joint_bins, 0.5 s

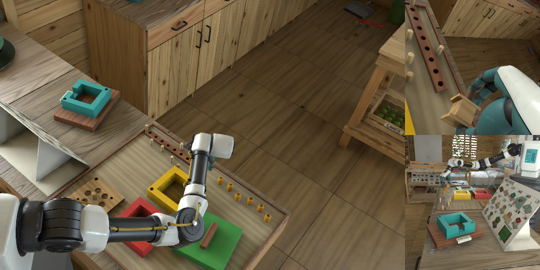R joints 15 59 76 61 -61 -7, 468 -611 118, 0 0 -100, 100 -10 0, 42, tips 15 13 124, 23 80 125, 6 59 126, -10 43 56, -22 42 51. Torso joints 459. Base. Camera -503 -365 1288, 68 -14 -72, -11 -99 10

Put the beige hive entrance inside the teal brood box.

150 132 105 179 97 34 72 128 128 128 128 128 128 128 128 128 128 128 128 128 128 128 128 128 128 128
